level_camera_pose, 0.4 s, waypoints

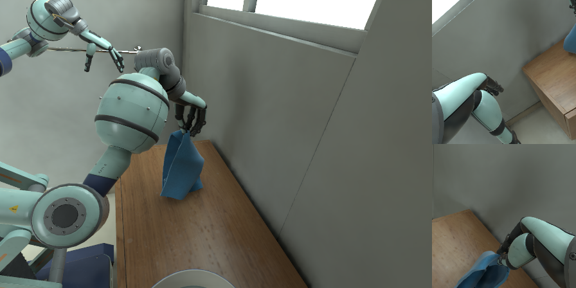R -46 310 555, -1 100 0, 76 0 64, 0, tips 14 37 125, 22 50 126, 3 50 127, -12 47 121. L -402 257 865, 0 100 0, -93 0 -37, 96, tips 15 12 123, 21 -106 124, 4 -106 125, -13 -107 122. Camera 548, 6 53 84, 99 -11 0
R488578389499600500576500564000t500500500i500500500m500500500r500500500 L399564466500600500407500463096t500500500i500500500m500500500r500500500

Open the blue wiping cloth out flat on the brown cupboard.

R488568392500600500592500538000t506541478i496476487m503484491
